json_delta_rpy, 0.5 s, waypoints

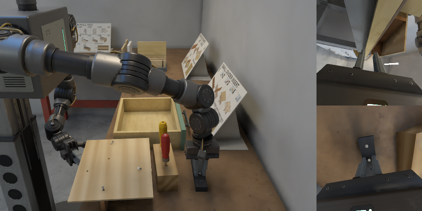R 666 -237 855, 0 0 -100, -100 -8 0, 16. L 198 -97 789, 67 -74 0, 0 -1 100, 24. Base. Camera 530 -995 1469, -1 91 -42, 100 2 0

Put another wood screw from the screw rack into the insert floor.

{"right": {"position": {"x": -0.2, "y": 0.0, "z": 0.0}, "rotation": {"roll": 0.0, "pitch": -0.1, "yaw": 0.0}, "grip": 0.00}, "left": {"position": {"x": -0.2, "y": 0.0, "z": 0.2}}}
